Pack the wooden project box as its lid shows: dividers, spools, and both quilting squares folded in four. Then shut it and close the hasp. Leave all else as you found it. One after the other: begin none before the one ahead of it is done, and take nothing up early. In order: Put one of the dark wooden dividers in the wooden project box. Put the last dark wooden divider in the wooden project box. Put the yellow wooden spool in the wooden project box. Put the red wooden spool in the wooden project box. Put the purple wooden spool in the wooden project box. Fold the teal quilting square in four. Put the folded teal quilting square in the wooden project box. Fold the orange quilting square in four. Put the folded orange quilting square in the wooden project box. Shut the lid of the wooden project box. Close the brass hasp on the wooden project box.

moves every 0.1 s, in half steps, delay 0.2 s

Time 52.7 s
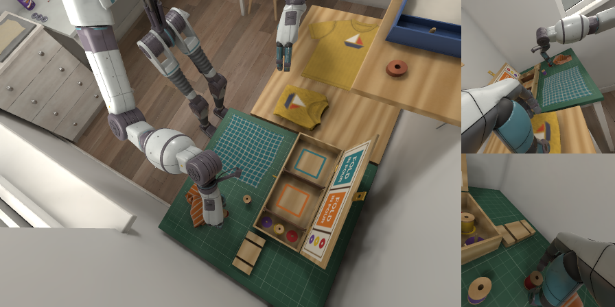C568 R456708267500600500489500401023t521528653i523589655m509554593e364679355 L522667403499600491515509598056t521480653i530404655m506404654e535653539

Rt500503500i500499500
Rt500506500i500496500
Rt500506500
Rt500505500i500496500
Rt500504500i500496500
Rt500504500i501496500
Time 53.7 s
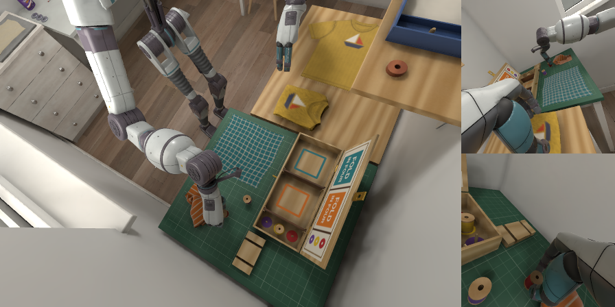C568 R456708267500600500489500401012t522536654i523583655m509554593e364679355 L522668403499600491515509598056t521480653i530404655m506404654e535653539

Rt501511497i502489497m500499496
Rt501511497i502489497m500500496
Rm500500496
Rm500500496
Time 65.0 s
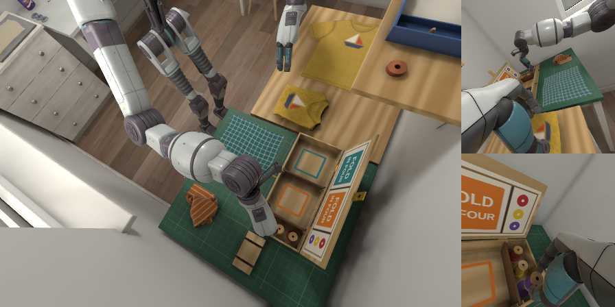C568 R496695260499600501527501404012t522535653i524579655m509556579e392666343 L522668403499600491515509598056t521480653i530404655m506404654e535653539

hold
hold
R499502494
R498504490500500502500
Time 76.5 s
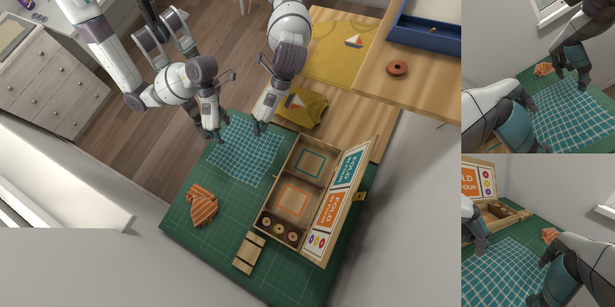C568 R460695348517598494474499403040t521517653i521599655m509554593e361698401 L501690344495600501548502588046t521487653i521396655m508445593e524657475

R506512538 L512530442500506498500t500495500i500507500m500500498
R503508524503502503500 L508520461500504498500t500501500i500501500m500500499
R501504514 L504510483t500499500i500502500
Lt500501500i500499500m500500501
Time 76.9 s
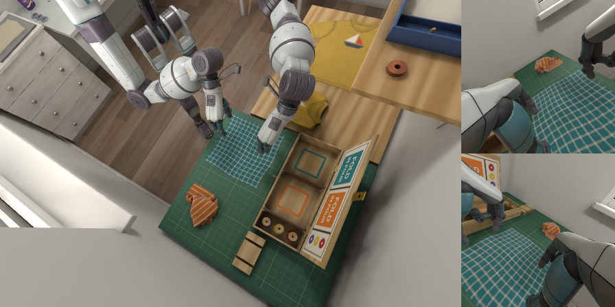C568 R461698356514599496473500404040t521517653i521599655m509554593e363699405 L504698331495600503553500585040t521483653i521401655m508445592e519656461

L502500502
hold
hold
hold
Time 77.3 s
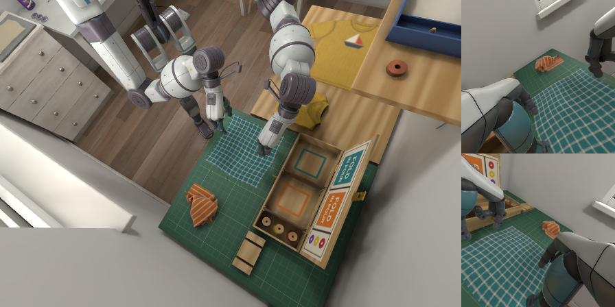C568 R461698357513599497473500404040t521517653i521599655m509554593e363699405 L504698331496600503552500585040t521483653i521401655m508445593e519656461

R493516487500504502500e492498491 L491516488
R486532474501508504500 L480532476
R480546463501512506500 L472548467
R480548463501514506500 L474548463
R484546473501510504500 L480544474
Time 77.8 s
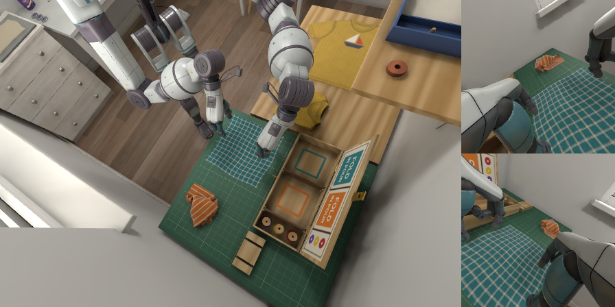C568 R460702353511599497469500405040t521517653i521599655m509554593e361699405 L501702327495600503552500585040t521483653i521401655m508445593e515657457

R493538485500506502500 L489536486
R497532495 L497532497
R498526500 L498526498
R498516500 L500516500
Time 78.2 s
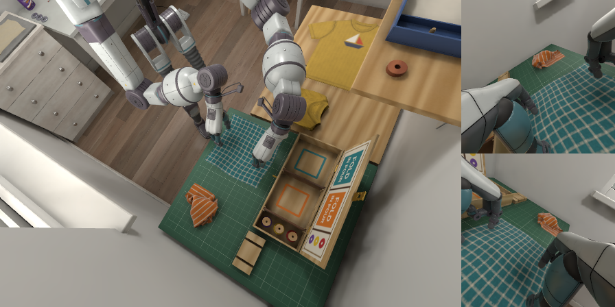C568 R457712348508600497463500407040t521517653i521599655m509554593e360700406 L498712322495600503552500585040t521483653i521401655m508445593e511660453

R500506500
hold
Lt500499500
hold
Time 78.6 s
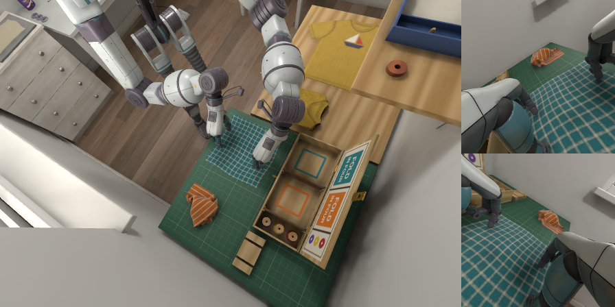C568 R456714348509600497463500407040t521517653i521599655m509554593e359700407 L498713322496600502552500585040t521484653i522402655m508445593e511660453

hold
R502500498
hold
hold
Li500498500
hold
L500508500t500498500
hold
R502504498e498498492 Li499498500
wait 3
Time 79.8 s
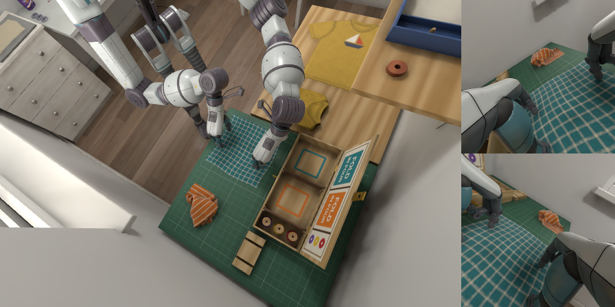C568 R457714348509600497463500407039t521517653i521599655m509554593e359700406 L498713322496600502552500585040t521484653i521401655m508445593e511660453

R501504504t500505500i500496500 L503508503t500496500i500503500
R503504505t500506500i500495500 L506506507t500495500i500505500
R504504507 L506506509
R504504507t501505500i501495500 L506506509t500495500
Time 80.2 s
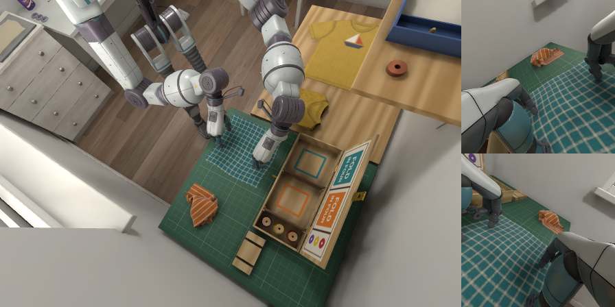C568 R457714348509600496463500407036t521519653i521598655m509554593e359700407 L498713323496600502553500585038t521482653i521402655m508445593e511660453

R504504507i501495500 L506506507t500496500i501505500
R504504507t501503500i501495500 L506506507t500497500
R504504507t500503500i500495500 L506506507t500497500i501505500
R504504507t500503500i500495500 L506506507t500497500i500505500
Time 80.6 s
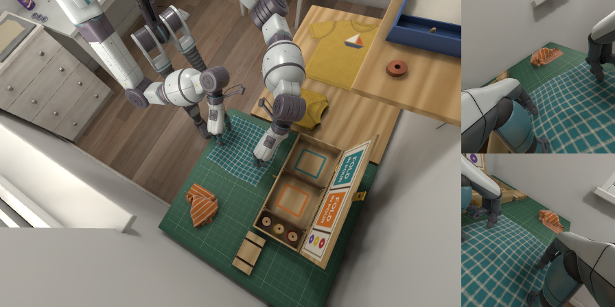C568 R457714350509600496463500407030t521524653i522595655m509554593e359700407 L499713324496600502552500585031t521476653i521404655m508445593e512660455

R504504507t500503500i500494500 L506506509t500497500i500505500
R504504507t500503500 L506506509t500497500i500505500
R504506507t500503500i501493500 L506506509i501506500
R504506509t500503500i501493500 L506506509t500498501
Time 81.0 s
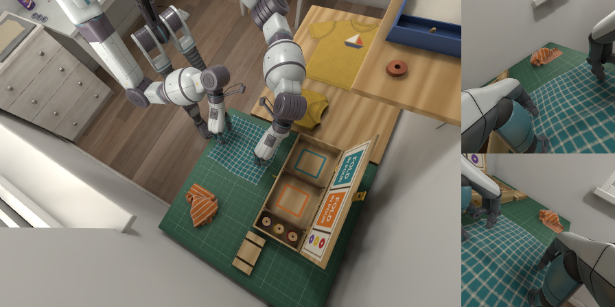C568 R458714351509600496463500407025t521528653i521593655m509554593e360700408 L499713325495600502552501585026t521472653i521405655m508445593e512661456

R504506509t500503500i501492499 L506506509t500498500i501507499
R504506509t500503500i501491499 L508506509t500497500i501507499
R506506509t500503500i501491499 L508506509t500497500i500506500
R506504509t500503500 L506506507
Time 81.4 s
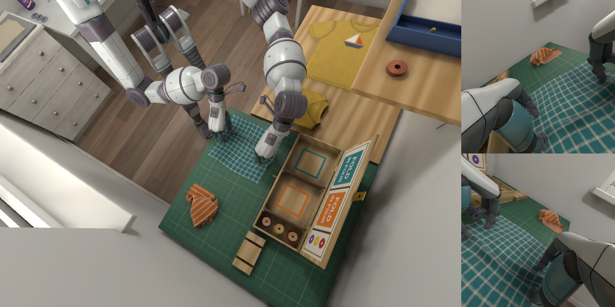C568 R458714352508600496463499407018t522532653i522588655m509554593e360701409 L500713327496600502552500585019t521467653i522410655m508445593e513661457

R504504509i501494500 L506506507t500498501i500505500
R504504507t500502500i501495500 L508506509t500497500i501507499
R504504507t499503500i500494500 L508506509t500497500i501508499
R504506507i500492499 L506506507t500497500
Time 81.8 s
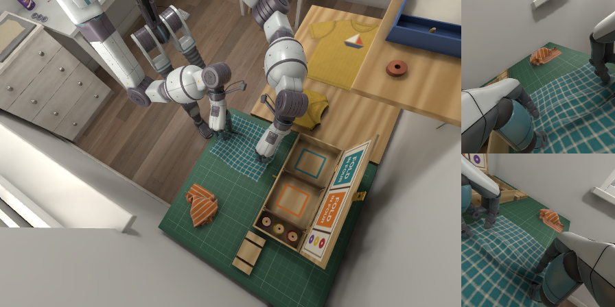C568 R459714354509600496463500407014t522535653i523585655m509554593e361701409 L501713328495600502552501585014t522463653i522412655m508445593e513661459

R503506505t500503500i501492499 L503506505i500505500
Rt500503500i501492499 L503506505t499498500i500505500
Rt500503500 Lt499498500i500506500
Rt500503500i501493500 Lt500497500i501507499
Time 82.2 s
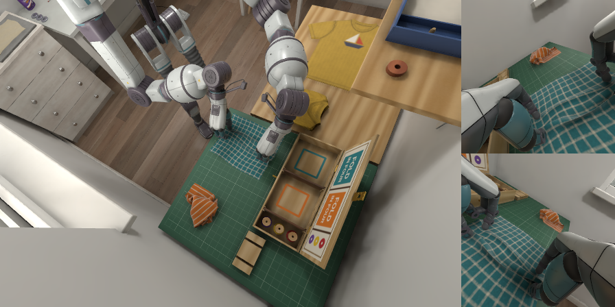C568 R459714355509600496463499407008t521539653i523580655m509554593e361701410 L501713329495600502552501585009t522460653i523415655m508445593e514661459

Rt500503500 Lt500497500i501508499
Rt500503500i501492499 Lt500497500i501508499
Rt500504500i501490499 Lt500497500
Ri501490499 Lt500497500i501507500
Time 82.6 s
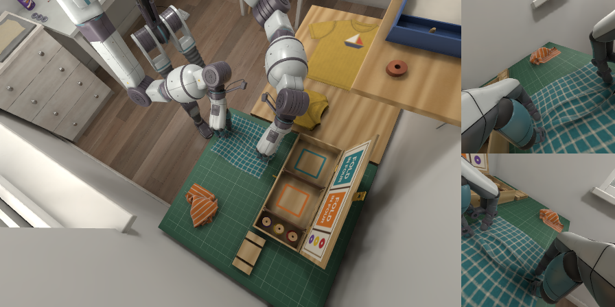C568 R459714355509600496463499407003t522543653i524577656m509554593e361701410 L501713329495600502552501585004t522457653i523420655m508445593e514661460

Rt500504500i501491499 Lt500497500
Rt500504500i502489498 Lt500497500i501507499
Ri502490498 Lt499497500i501509499
Rt499504500i501491498 Lt499496500i501509499
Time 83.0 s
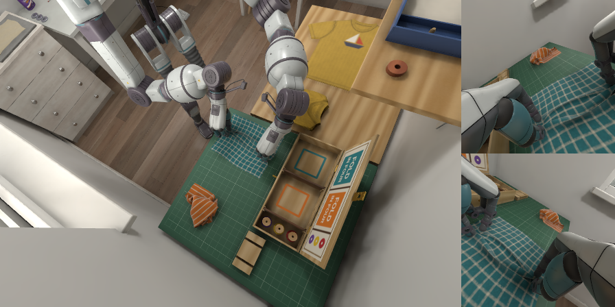C568 R459714355509600496463499407000t522547653i524570656m509554593e361701410 L501713329495600502552501585000t522453653i523422656m508445593e514661460

Rt500504500 Lt500496500i501508499
Rt499505500i500497499 Lt500496500i501509499
Rt500506498i501491497 Lt500496500i501509499
Rt501516494i503480493m500500497 Lt500495500i501509498
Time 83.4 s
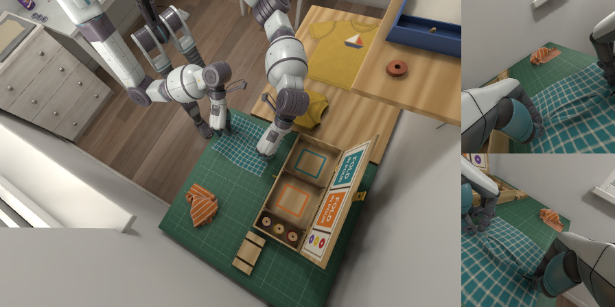C568 R459714355509600496463500407000t522549654i524568656m509554593e361701410 L501713329495600502552501585000t521449653i524428656m508445593e514661460

Rt502524490i505472489m500499496 Lt500497500
Rt502527489i505472488m500500496 Lt501491497i502514496m500500498
R502506502500500502500i505472488m500500496 Lt502482493i504523492m500501496
Rm500500496 Lt503476489i505529488
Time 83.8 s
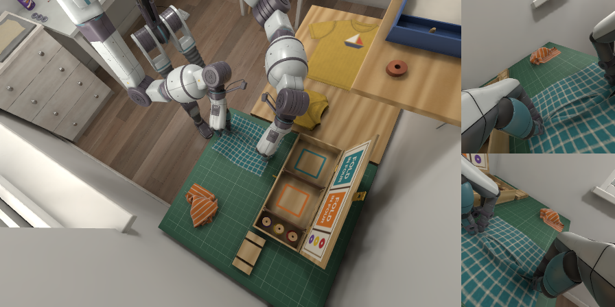C568 R459714355509600497463500407000t522548654i525567656m509554589e361701410 L501713329495600502552501585000t521447654i524430656m508445593e514661460

Rm500500496 Li505527489m501500496
Rm500500496 Lm501500496
Rm500500496 Lm500500496
Rm500500496 Lt504477491m500500496
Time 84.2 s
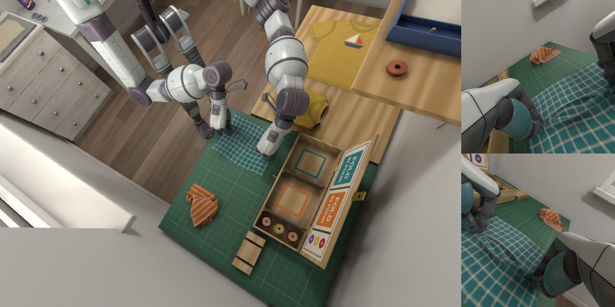C568 R459714355508600497463500407000t522549653i525567656m509554584e361701410 L502713329496600502552500585000t520446653i525434655m509446587e514661460

Rm500501497 Lm500500496
R500504500m500501498 Lm500500496
R500490498499504494500m500501499 L502492500502500502500m500500496
R500466498495510487500m500501499 L502468498t504476490m500499497
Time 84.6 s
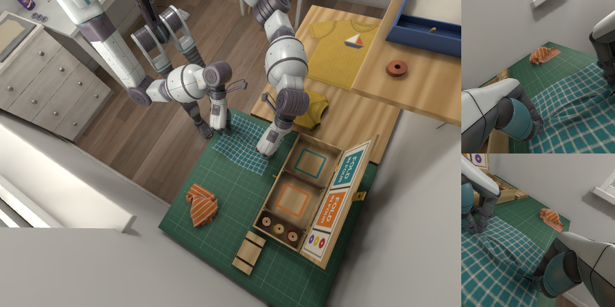C568 R459714355508600497463500407000t522549653i525567656m509555579e361701410 L502713329496600502552500585000t520447653i525434655m509446582e514661460

R498440498490516482500t502526490e504500507 L499442496503500503500e517474492
R494424501489520478500e506498507 L496426499503500505500m500499499
R482420510489516480500e501502512 L482424512503500505500
R463422520493510485500e498508537 L466424524503498505500
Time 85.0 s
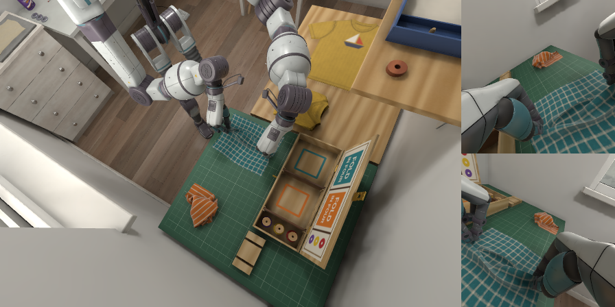C568 R459703354520597489454500411000t522549654i525567656m509556579e362701411 L501703329493600504552500585000t519447653i525434655m509445579e517657458

R447432530496504491500e497514564 L453432537503496503500t502501500i500501499m500500502
R440442535497500497500e497514580 L446438542500494502500m500501507
R446458534e497510572 L450458542t503492497i502511496m500501509
R462470525500498502500e499506551 L463470528500498502500t504478491i505525490m500500504
